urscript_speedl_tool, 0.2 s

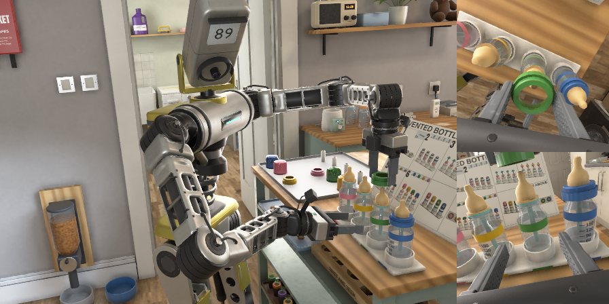R 293 507 1002, 97 14 20, 20 0 -98, 70. L 377 391 1019, 0 100 0, 38 0 -92, 55. Base. Camera 598, -2 28 96, 100 6 0

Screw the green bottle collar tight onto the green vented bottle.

speedl(in_tool([0.000, 0.000, 0.000, 0.00, 0.00, 0.00]), a=5) # right
rq_move(92) # right
speedl(in_tool([-0.004, 0.006, 0.005, 0.00, -0.01, -0.02]), a=5) # left
rq_move(149) # left
set_base([0.000, 0.000, 0.00])
